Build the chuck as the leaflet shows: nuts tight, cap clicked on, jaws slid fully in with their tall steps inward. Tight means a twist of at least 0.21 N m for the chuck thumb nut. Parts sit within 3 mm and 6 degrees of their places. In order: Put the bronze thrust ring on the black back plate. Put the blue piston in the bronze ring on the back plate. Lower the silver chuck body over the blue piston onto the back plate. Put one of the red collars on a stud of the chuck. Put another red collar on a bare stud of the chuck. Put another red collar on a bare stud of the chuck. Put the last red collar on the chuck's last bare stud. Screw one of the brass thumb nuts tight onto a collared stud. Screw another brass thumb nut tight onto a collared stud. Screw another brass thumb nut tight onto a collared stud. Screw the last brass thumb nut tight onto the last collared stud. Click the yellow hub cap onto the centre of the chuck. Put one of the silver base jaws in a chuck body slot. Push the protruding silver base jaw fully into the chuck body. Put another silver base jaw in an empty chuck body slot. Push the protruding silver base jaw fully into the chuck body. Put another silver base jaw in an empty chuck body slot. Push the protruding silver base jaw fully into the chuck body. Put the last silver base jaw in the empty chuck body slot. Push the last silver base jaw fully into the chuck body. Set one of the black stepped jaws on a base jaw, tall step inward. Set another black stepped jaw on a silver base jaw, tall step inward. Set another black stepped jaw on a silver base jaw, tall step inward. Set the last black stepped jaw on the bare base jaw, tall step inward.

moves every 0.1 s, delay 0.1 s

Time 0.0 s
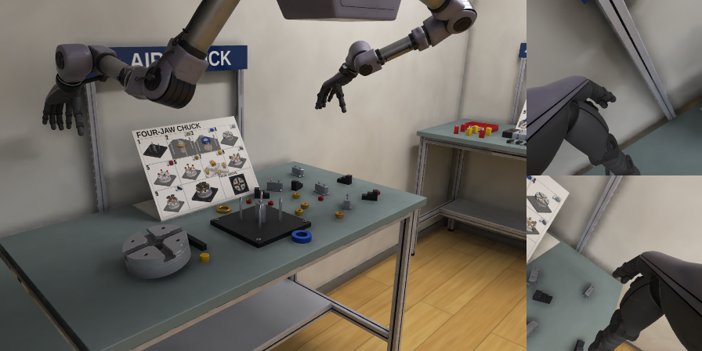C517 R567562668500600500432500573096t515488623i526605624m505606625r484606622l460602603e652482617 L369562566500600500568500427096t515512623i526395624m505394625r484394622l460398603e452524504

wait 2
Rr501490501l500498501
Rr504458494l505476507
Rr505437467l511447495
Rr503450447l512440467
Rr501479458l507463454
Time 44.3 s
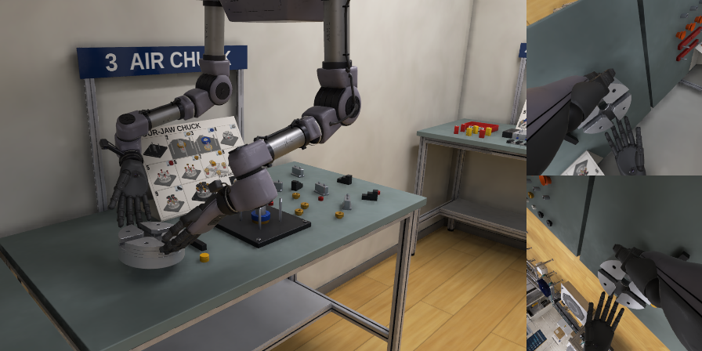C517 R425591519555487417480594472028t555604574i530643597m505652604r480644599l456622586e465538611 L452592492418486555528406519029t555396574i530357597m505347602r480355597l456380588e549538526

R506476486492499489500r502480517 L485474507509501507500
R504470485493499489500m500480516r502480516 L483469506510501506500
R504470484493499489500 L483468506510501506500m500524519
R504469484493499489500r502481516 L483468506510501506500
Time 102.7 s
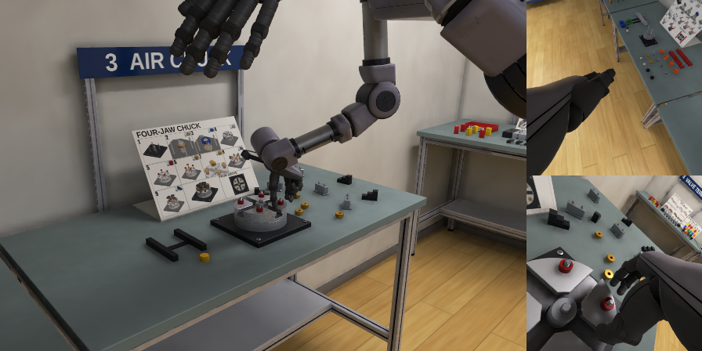C517 R519616568499600500560500580053t515512624i524582625m505579625r489540565l473538559e579538549 L499499392494587550564465569029t555396574i530357597m505346602r480356598l456381589e579505375

Ri500498500
hold
R500497501500499500500
R503490504500495500500
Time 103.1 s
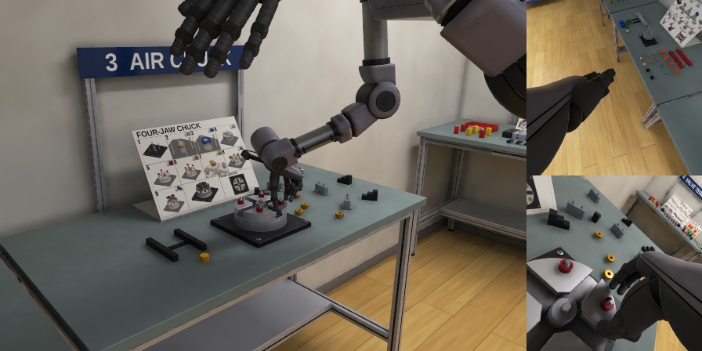C517 R519616568499600500560500580050t515514625i523579625m505579625r489540566l473538559e579538549 L499499392494587550564465569029t555396574i530357597m505346602r480356598l456380589e579505375

R506485510500490500500
R511490519500481500500
R514498526500472500500
R519504532500466500500
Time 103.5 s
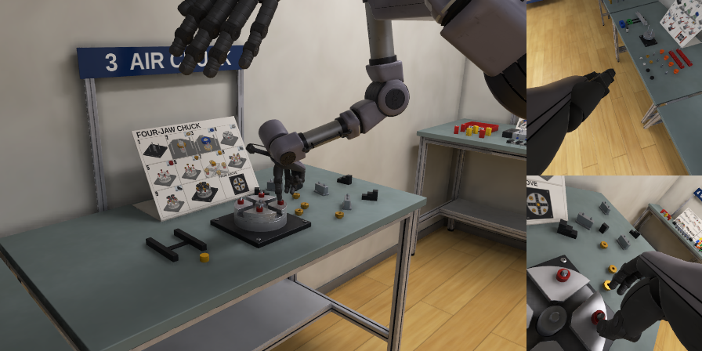C517 R522611574499600500543500590050t515514625i523579625m505579625r489540566l473538559e586537551 L499499392494587550564465569029t555396574i530357597m505346602r480356598l456380588e579505375

R520506533500464500500
R519507534500464500500
R519507534500463501500
R519507534500463501500
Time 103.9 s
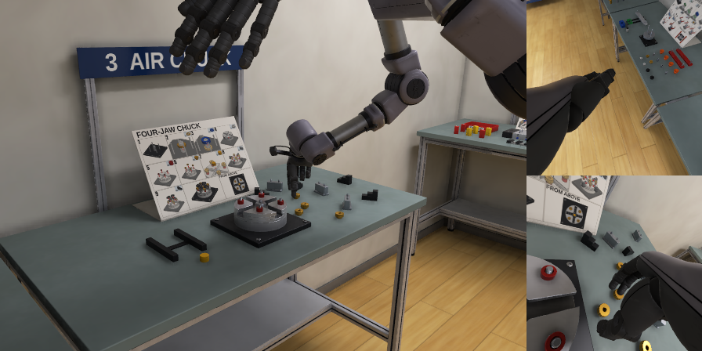C517 R529614587500600500494500600050t515514625i523579625m505579625r489540566l473538559e602530563 L499499392494587550564465569029t555396574i530357597m505346602r480356598l456380588e579505375

R519507533500464501500
R518509532500465500500
R517510530500468500500
R513513523500476501500
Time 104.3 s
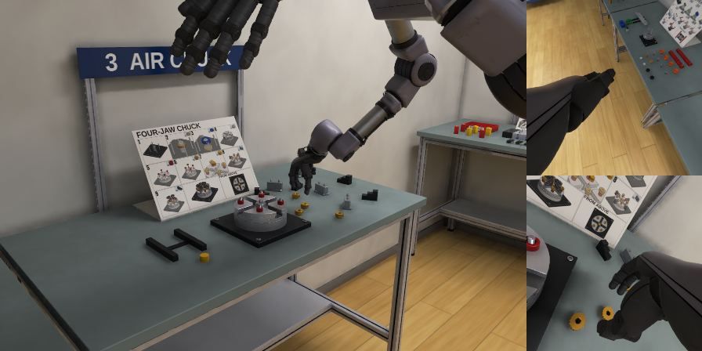C517 R537618602501600500443500582050t515514625i523579625m505579625r489540566l473538559e613517584 L500499392494587550564465569029t555396574i530357597m505346602r480356598l456380588e579505375

R509514514499485501500
R505511506499492500500
hold
hold
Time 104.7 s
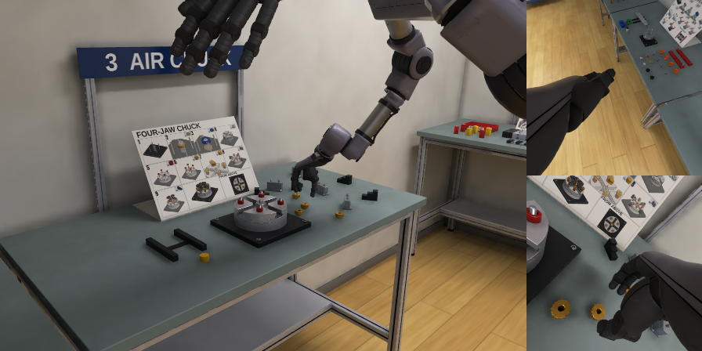C517 R540622606500600500431500573050t515514625i523579625m505579625r489540566l473538559e612515589 L500499392494587550564465569029t555396574i530357597m505346602r480356598l456380588e579505375

hold
R500512501t500501500i500498500m500498500
R500524501t500505500i500495500m500495500
R500529499
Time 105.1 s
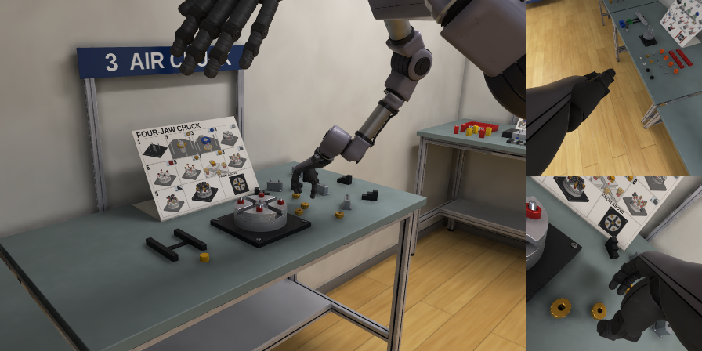C517 R540625606500600500432500573048t515515625i523578625m505578625r489540566l473538559e612516588 L500499392494587550564465569029t555396574i530357597m505346602r480356598l456380588e579505375

R500524499t500505500i500495500m500495500
R500515500t500504500i500495500m500495500
Rt500504500i500495500m500495500
Rt500504500i500495500m500495500
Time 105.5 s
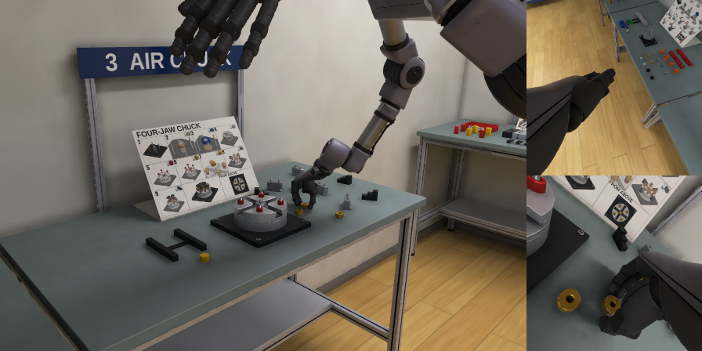C517 R539633606500600500432500573035t515521625i523571625m505571625r489540566l473538559e606521585 L499499392494587550564465569029t555396574i530357597m505346602r480356598l456380588e579505375

Rt500505500i500495500m500495500 Ll500501500
Rt500505500i500495500m500495500
Rt500505500i500495500m500495500
Rt500505500i500495500m500495500 Ll499496495
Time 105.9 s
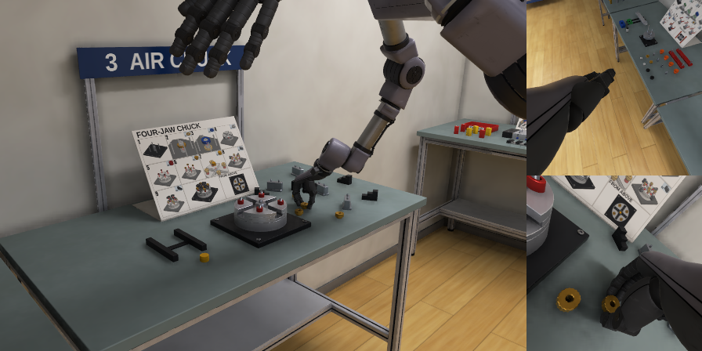C517 R540633606500600500432500573024t515526625i522566625m505565625r489540566l473538559e606521585 L499499392494587550564465569029t555396574i530357597m505346602r480356598l457382591e579505375

Rt500501500i500499500m500499500
Rt500509497i500496498m500497498l500500499
Rt501518495i499492498m500493497r500500497l500500497
R500499500t502523493i499489497m500490496
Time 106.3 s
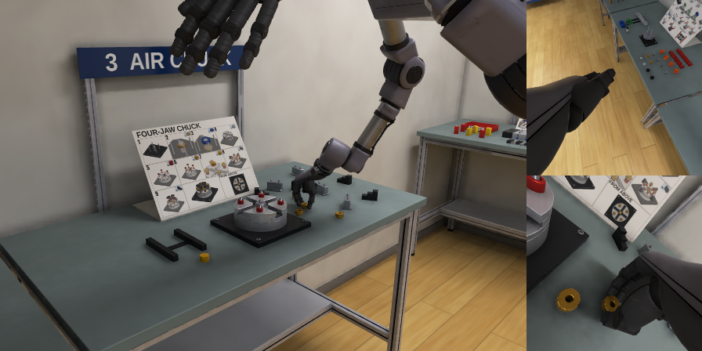C517 R540633606500600500432500573021t515528624i522564625m505564625r489540565l473538559e606521585 L500499392494587550564465569029t555396574i530357597m505346602r480356598l456381589e579505375

R498490497500498501500t502521493r500500497l500500498
R495481492500494501500t502521493i499488496m500489496r500500497l500500498
R491477485501488500500l500500498
R486477476501483500500i499487496r500500497l500500498
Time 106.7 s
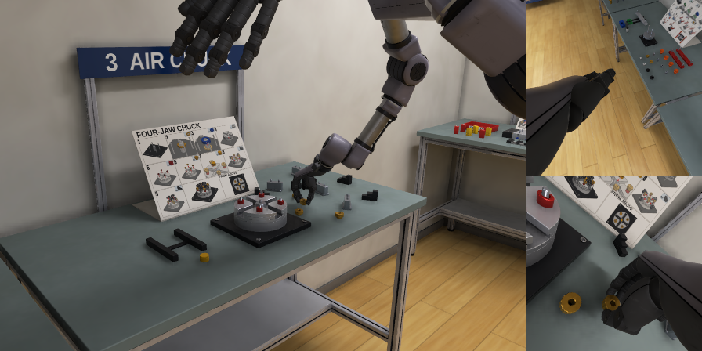C517 R538627603500600500426500567020t515529624i522564626m505563625r489540561l473538555e609518586 L500499392494587550564465569029t555396574i530357597m505346602r480356598l456380589e579505375

R481476468500477500500
R480477466500475500500i499488496r500501497l500501498
R479479467500475500500
R481481469499477500500
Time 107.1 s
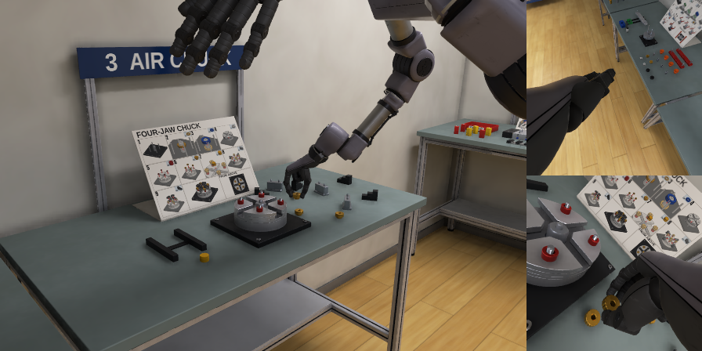C517 R531618591500600501410499543020t515529624i522564625m505563625r488541558l473538553e612516586 L499499392494587550564465569029t555396574i530357597m505346602r480356598l456380588e579505375

R484483473499480500500m500489495r500501499l500501498
R486485476500482500500
R487487478500483500500
R487488478500484500500
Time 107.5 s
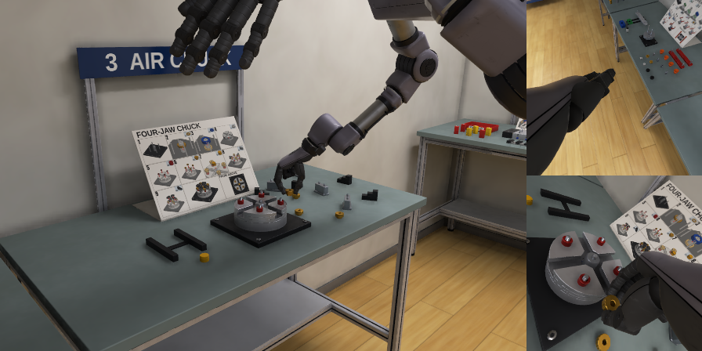C517 R524612580500600500401500516020t515529624i522564625m505563625r488542557l472539551e614517583 L500499392494587550564465569029t555396574i530357597m505346602r480356598l456380588e579505375

R487489478500484500500
R487491479500484500500
R488496482500486500500
R491501486500489500500
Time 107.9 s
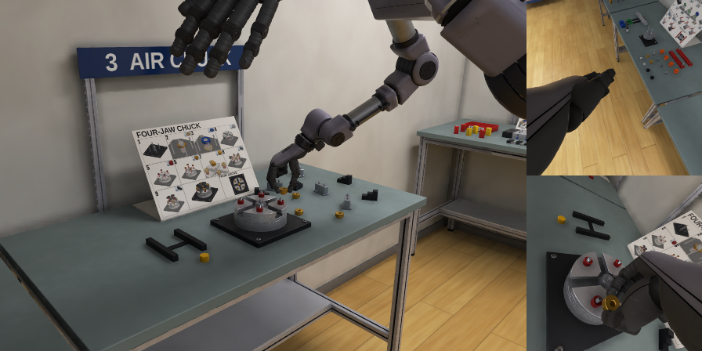C517 R519608571500600500400500493020t515529624i522564625m505563625r488542557l472539551e613519580 L500499392494587550564465569029t555396574i530357597m505346602r480356598l456380588e579505375

R496503492500494500500
hold
hold
hold
hold
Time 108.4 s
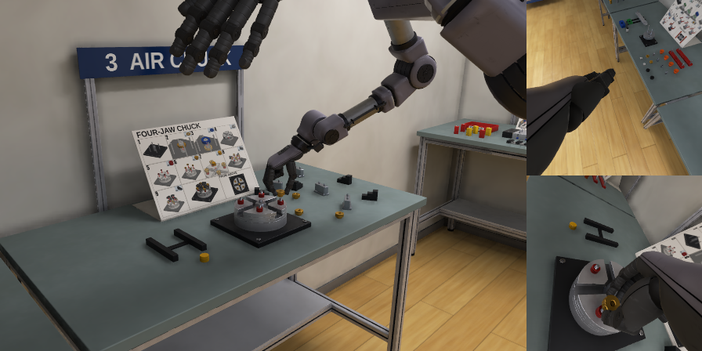C517 R517608568500600500401500486020t515529624i522564625m505563625r488542557l472539551e612521579 L500499392494587550564465569029t555396574i530357597m505346602r480356598l456380588e579505375

R501502501
R502505501
R501507500
R500507500
hold
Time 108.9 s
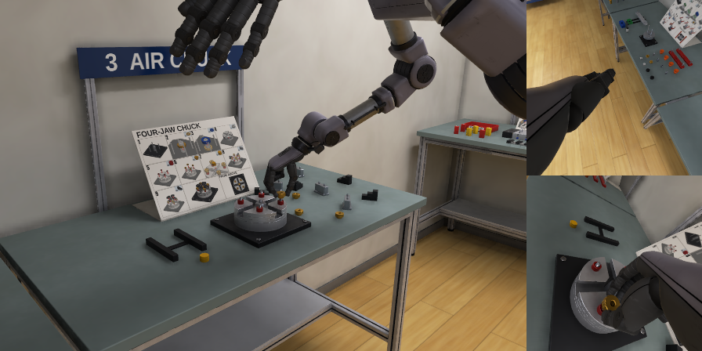C517 R518610568500600500401500486020t515529624i522564625m505563625r488542557l472539551e611521578 L500499392494587550564465569029t555396574i530357597m505346602r480356598l456380588e579505375

R500502500501500499500
Ll500501500
R501501500
R501501500500501500500t503522493m500490496r500501499l500501500 Ll500501500
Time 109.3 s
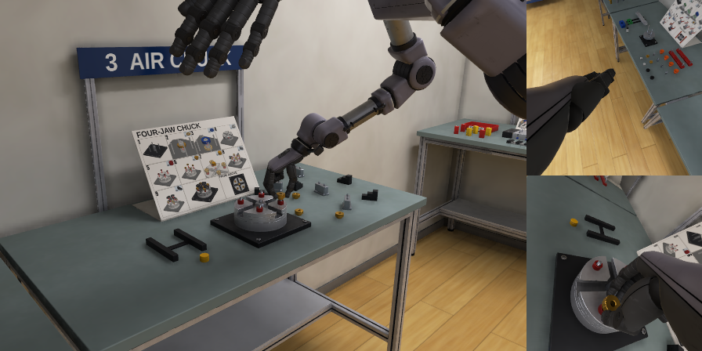C517 R518611568500600500401500486020t515528624i522563625m505562625r488542557l472539551e611521577 L499499392494587550564465569029t555396574i530357597m505346602r480356598l456380589e579505375

R501501501500508500500 Ll499496495
R500501501500516500500
R500501500500528500500
R500501500500537500500
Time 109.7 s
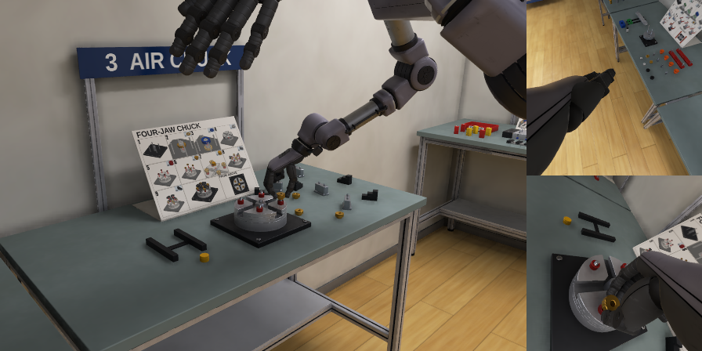C517 R518611568500600500400500497020t515528624i522563625m505562625r488543556l472540551e611522575 L499499392494587550564465569029t555396574i530357597m505346602r480356598l456381589e579505375

R500502500500543500500
R500501500501547500500
R500501501501550500500
R500501501501551500500
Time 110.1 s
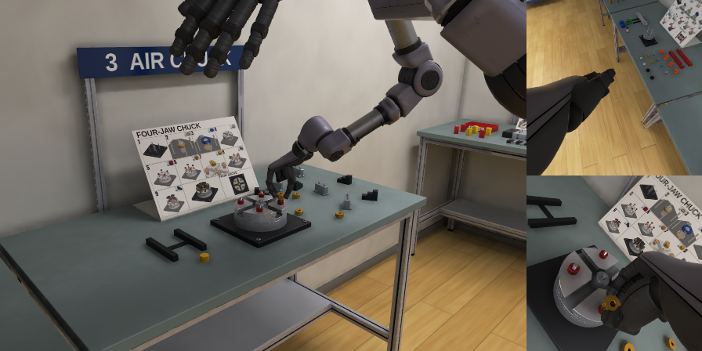C517 R518611569500600500415501552020t515528624i522563625m505562625r488543556l472540551e611526562 L500499392494587550564465569029t555396574i530357597m505346602r480356598l456380589e579505375

R500501500501539500500
R500501500501520500500
hold
hold
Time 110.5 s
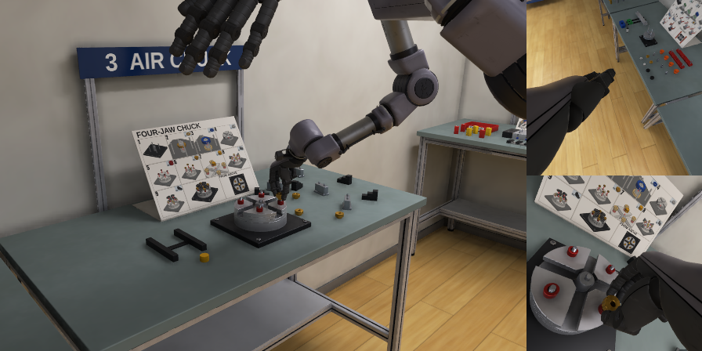C517 R518611569500600500453500588020t515528624i522563625m505562625r488543556l472540551e604530552 L499499392494587550564465569029t555396574i530357597m505346602r480356598l456380588e579505375

R501500501t502516496i499492498m500493498
R501499501t501505499i500498499m500498499
R501499502t500499500i500501500m500500499
R500500502m500501500
R499500503m500501500
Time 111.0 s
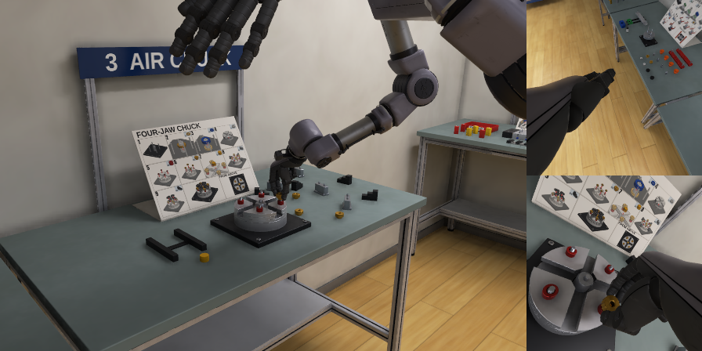C517 R518611569500600500453500588022t516527625i522564625m505563625r488543556l472540551e604530552 L499499392494587550564465569029t555396574i530357597m505346602r480356598l456380588e579505375

R496500503t500500499i500501500
R489500504t500498500i500503500m500504500
R482500505t500498499i501506500m500506500r500499503l500499503
R479499508m500506500r500499505l501498505
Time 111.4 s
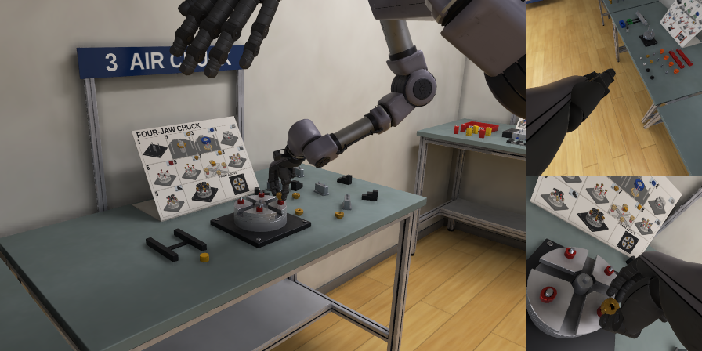C517 R516611570500600500453500588030t514521625i522566625m505565625r488543556l472540551e603531554 L500499392494587550564465569029t555396574i530357597m505346602r480356598l456380588e579505375

R483499512t501505499r500499505l501498506
R494499517t500506499r500499505
R506500519r500499505l500499503
R517501515t498503500r500499504
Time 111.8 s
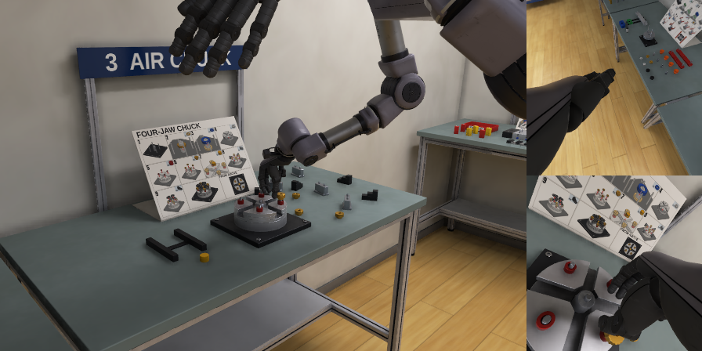C517 R510611575500600500453500588033t517522624i523571625m505571625r489541562l473538557e598532559 L499499392494587550564465569029t555396574i530357597m505346602r480356598l456380588e579505375

R525501509r500499503l500500502
R524502496t495498501l500500501
R517502486t495494501
R503501481t498493501
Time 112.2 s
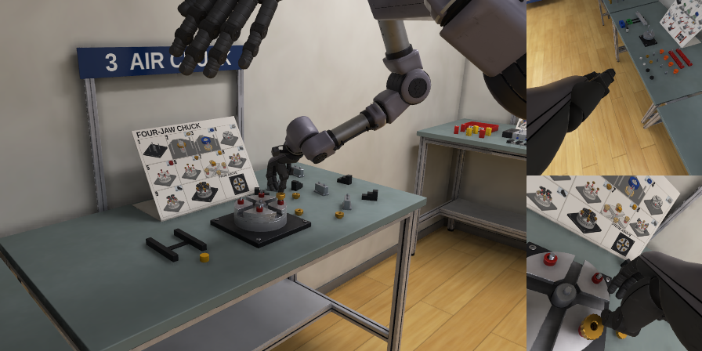C517 R517611578500600501453500588027t515529623i523571625m505571625r489540566l473538559e604530561 L500499392494586550564465569029t555396574i530357597m505346602r480356598l456380588e579505375

R493501482t500492501
R484500487t502495501
R477499492t505497501 Ll500501500
R476499501
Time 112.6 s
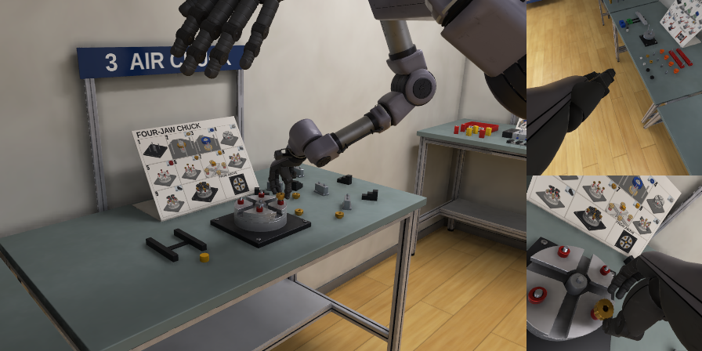C517 R517611572501600501453500588038t509518624i523571625m505571625r489540566l473537559e603531555 L500499392494587550564465569029t555396574i530357597m505346602r480356598l456380588e579505375

R481499509t507507500 Ll500501500
R494500517t504509499 Ll499496495
R506500519t502508499
R517500515t500505499
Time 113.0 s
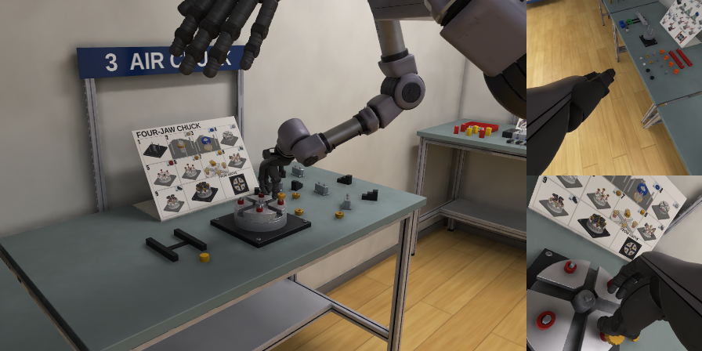C517 R510611574500600500453500588036t517520625i523571625m505571625r489540566l473537559e598533558 L499499392494587550564465569029t555396574i530357597m505346602r480356598l457383591e579505375

R524500508t496502500
R523502495t495498500
R517502486t495494501
R505502481t496491501
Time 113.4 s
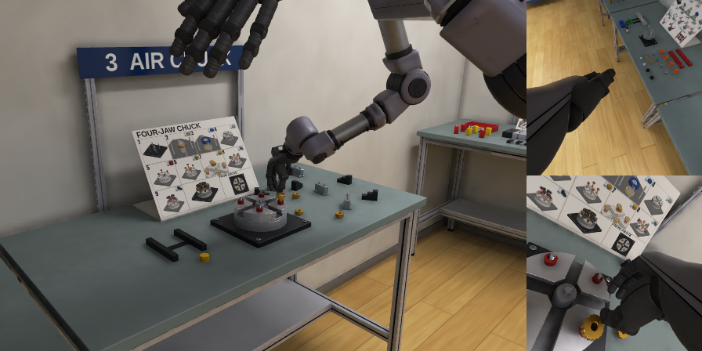C517 R517611578500600501453499588025t517531623i523571625m505571625r489540566l473537559e603530561 L499499392494586550564465569029t555396574i530357597m505346602r480356598l456380589e579505375

R494501481t498489502
R483501485t501489502
R476500491t504493501
R476499500t507500501
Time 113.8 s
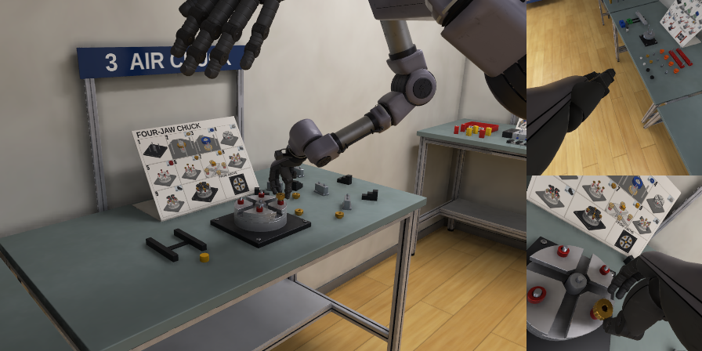C517 R516611571501600500453500588041t509515625i523571625m505571625r489540566l473537559e601531555 L500499392494587550564465569029t555396574i530357597m505346602r480356598l456380589e579505375

R482499509t507506500
R494499516t504508500
R506500519t501507499
R517500514t499506499
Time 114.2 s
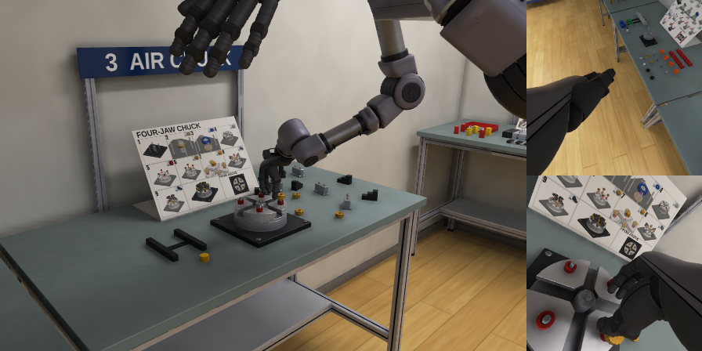C517 R510611574500600500453500588038t517518625i523571625m505571625r489540566l473537559e598533558 L499499392494587550564465569029t555396574i530357597m505346602r480356598l456380588e579505375

R524501509
R524502496t494500500
R517502486t494495501
R505502480t495492501
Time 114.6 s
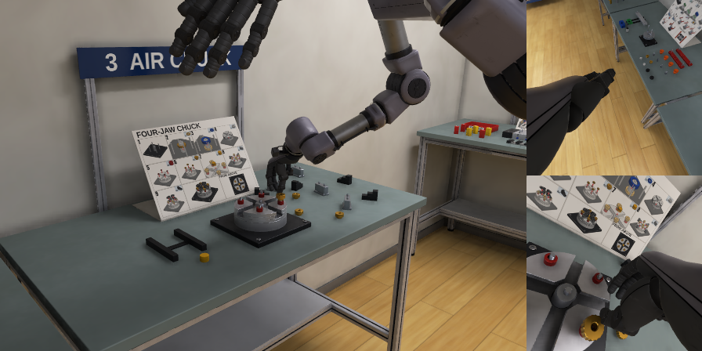C517 R518611577500600501453499588024t516532623i523571625m505571625r489540566l473537559e605529560 L499499392494586550564465569029t555396574i530357597m505346602r480356598l456380588e579505375

R494502481t498489502
R484501485t501488502
R476499491t505492501
R476499500t507499501
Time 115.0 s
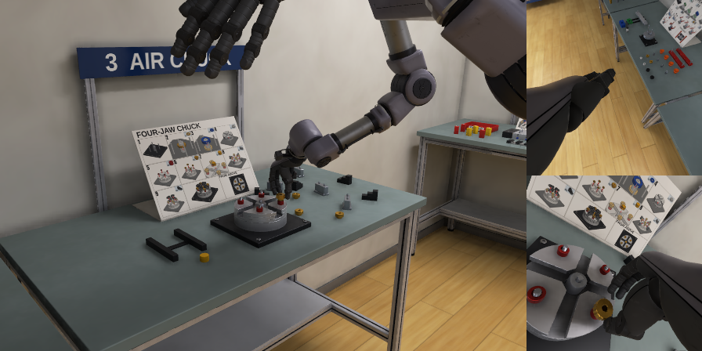C517 R517612572501600501453500588037t508519624i523571625m505571625r489540566l473537559e603531555 L500499392494587550564465569029t555396574i530357597m505346602r480356598l456380588e579505375

R482499509t507506500
R494500516t504508500
R506500519t502508499
R517500514t500506500
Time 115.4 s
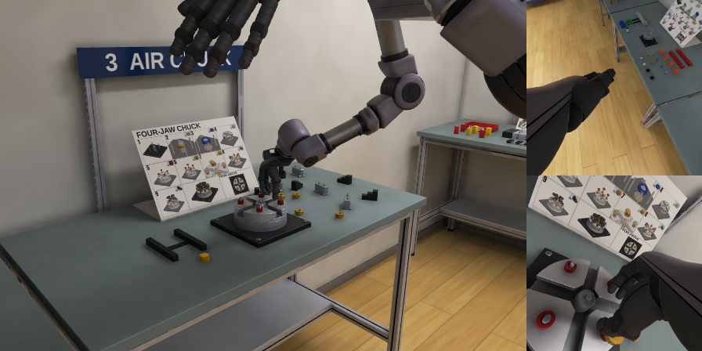C517 R510611574500600500453500588038t517518625i523571625m505571625r489540566l473537559e598533558 L499499392494587550564465569029t555396574i530357597m505346602r480356598l456380588e579505375

R524500508
R524501496t494500500
R518502486t493494500
R505502480t494491501
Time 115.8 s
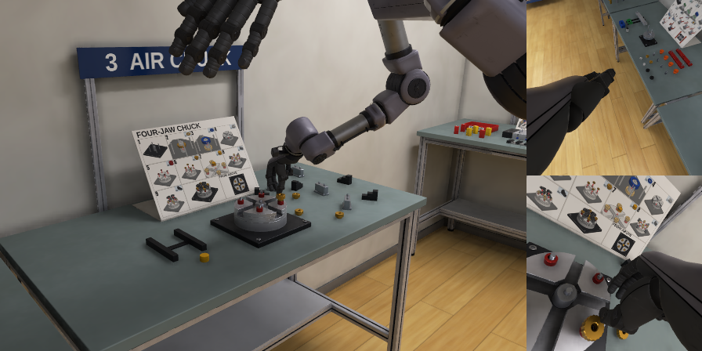C517 R517611578500600501453499588025t519531623i523571625m505571625r489540566l473537559e603530561 L499499392494586550564465569029t555396574i530357597m505346602r480356598l456380588e579505375

R494502480t497488502 Ll500501500
R483501485t500489502
R477500491t504493501 Ll499498497
R476499501t506499500 Ll499496495
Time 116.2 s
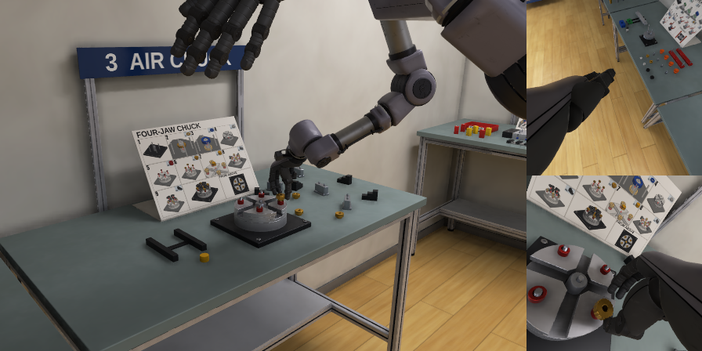C517 R517612572501600501453500588037t508518624i523571625m505571625r489540566l473537559e603531555 L500499392494587550564465569029t555396574i530357597m505346602r480356598l457382590e579505375

R482499509t507506500
R494499516t504508499
R506500519t502508499
R517500515t500506499
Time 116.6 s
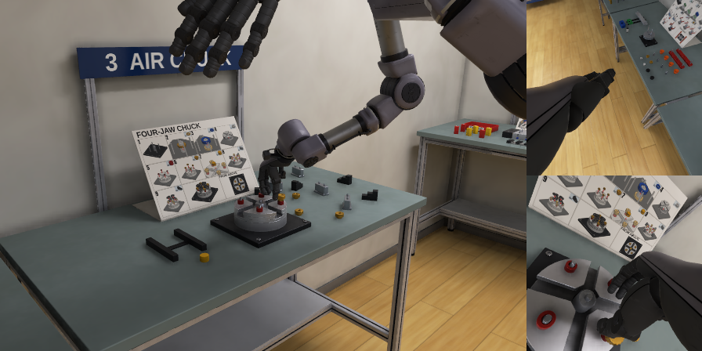C517 R510612574500600500453500588038t517518625i523571625m505571625r489540566l473537559e597533558 L499499392494587550564465569029t555396574i530357597m505346602r480356598l456381589e579505375

R524501508t496506500
R524502496t494501500
R517502486t493496501
R506502481t495491502
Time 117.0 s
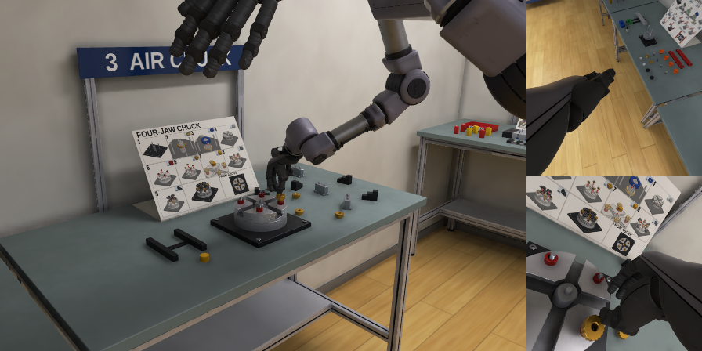C517 R517611578500600501453499588025t518531623i523571625m505571625r489540566l473537559e603530561 L499499392494586550564465569029t555396574i530357597m505346602r480356598l456380589e579505375

R494501480t497488502
R484501485t500488502
R476500491t504492501
R476499500t507499501
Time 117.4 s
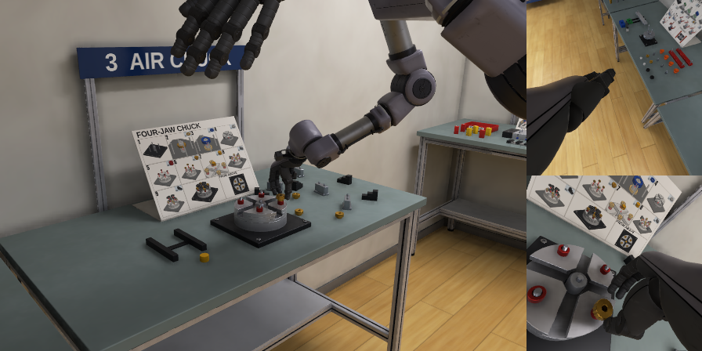C517 R517612572501600501453500588037t508519624i523571625m505571625r489540566l473537559e603531555 L500499392494587550564465569029t555396574i530357597m505346602r480356598l456380589e579505375

R481499508t507506500
R494499516t505509500
R506500519t502508499
R517500515t500507499
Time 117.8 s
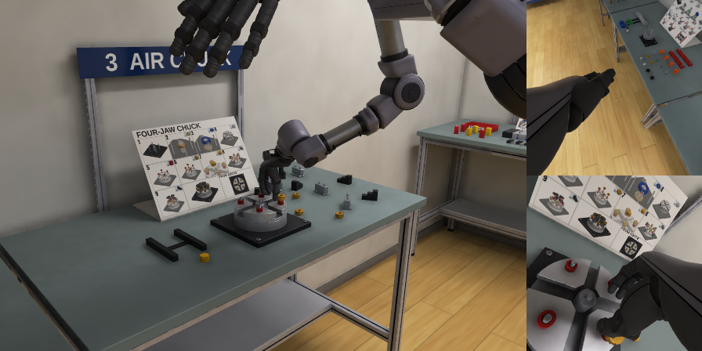C517 R510612574500600500453500588038t517518625i523571625m505571625r489540566l473537559e597533558 L499499392494587550564465569029t555396574i530357597m505346602r480356598l456380588e579505375

R525501509
R527501497
R522502485t493495501
R508501474t495493501
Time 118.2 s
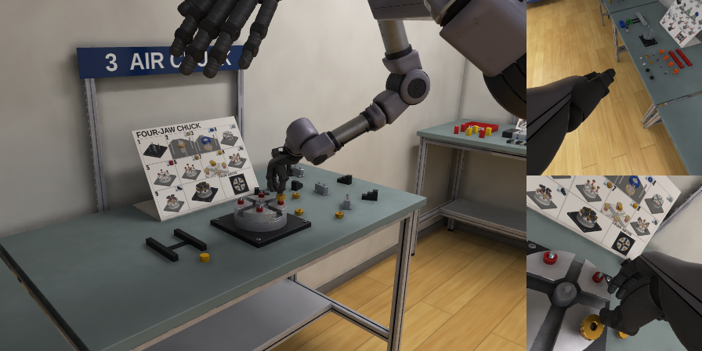C517 R517612578500600501453499588026t518530623i523571625m505571625r489540566l473537559e603530561 L499499392494586550564465569029t555396574i530357597m505346602r480356598l456380588e579505375

R495500471t497493501
R492500481
R495500493t501498500
Rt502500500
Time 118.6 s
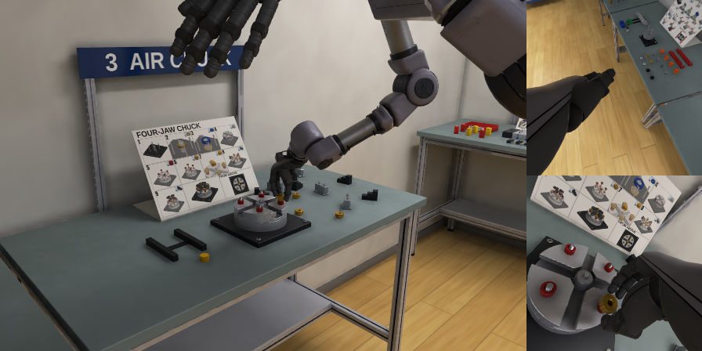C517 R518612568500600501453500588034t513522624i523571625m505571625r489540566l473537559e604530552 L499499392494587550564465569029t555396574i530357597m505346602r480356598l456380588e579505375

R499500501
Rt501501500
hold
hold
R500500500500498500500
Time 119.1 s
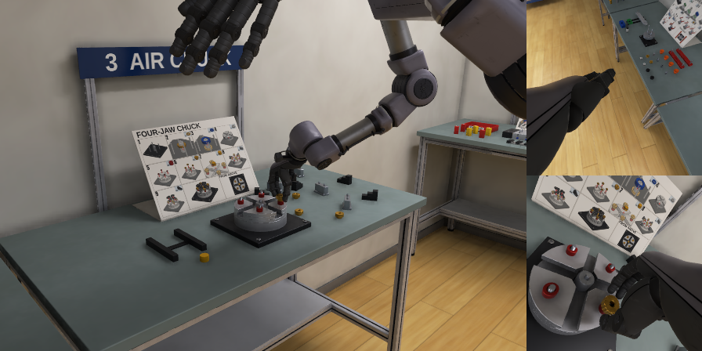C517 R518612569500600500453500588033t515523624i523571625m505571625r489540566l473537559e604530552 L500499392494587550564465569029t555396574i530357597m505346602r480356598l456380588e579505375

R500500500500496500500
R501500500500490500500 Ll500501500
R501500500500482500500
R501501500500467500500 Ll499498497
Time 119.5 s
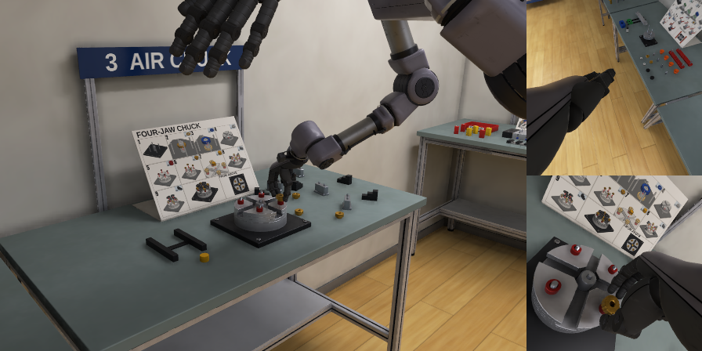C517 R518612569500600501444500583033t515523624i523571625m505571625r489540566l473537559e605530553 L499499392494587550564465569029t555396574i530357597m505346602r480356598l457381590e579505375

R500500500499455500500 Ll499496495
R501499500500449500500
R500499500500449500500
R500499500499452500500
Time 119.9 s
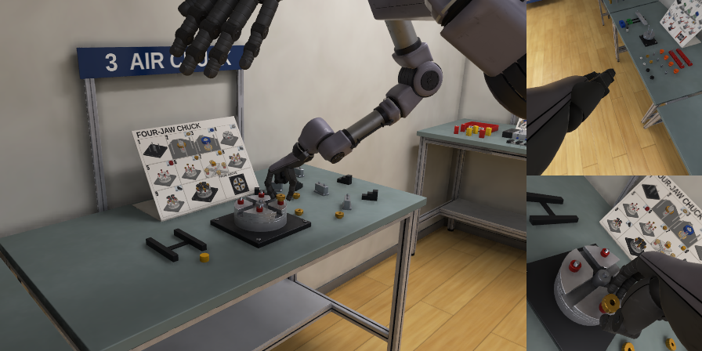C517 R518612568501600501406500534033t515523624i523571625m505571625r489540566l473537559e611525564 L500499392494587550564465569029t555396574i530357597m505346602r480356598l456381589e579505375

R500499501499457500500
R500499501499459500500
R500500501499459500500
R500500500499457500500
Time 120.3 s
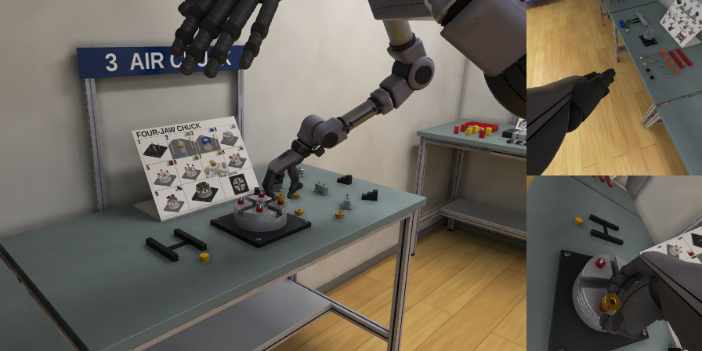C517 R518612569501600501403501474033t515523624i523571625m505571625r489540566l473537559e610521578 L500499392494587550564465569029t555396574i530357597m505346602r480356598l456380589e579505375

R500499500499454500500
R499499499499449499500
R498498500499446499500
R499498500498446499500
